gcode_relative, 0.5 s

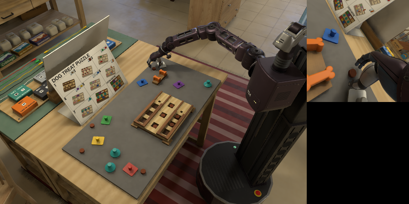R 479 -541 41, 0 -1 -100, 96 -26 1, 42, tips 13 12 105, 20 67 105, 5 67 105, -8 34 55, -18 33 50. Base. Camera 759 761 1120, -14 -67 -73, -98 21 0

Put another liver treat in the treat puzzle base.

G91 G1 X-0.6 Y0.4 Z-12.5 A-0.1 B0.3 C-0.1 S16.4
M100 (thumb) 0.0 12.5 0.0
M100 (index) -0.6 -12.4 -0.1
M100 (middle) 0.0 -12.8 -0.1
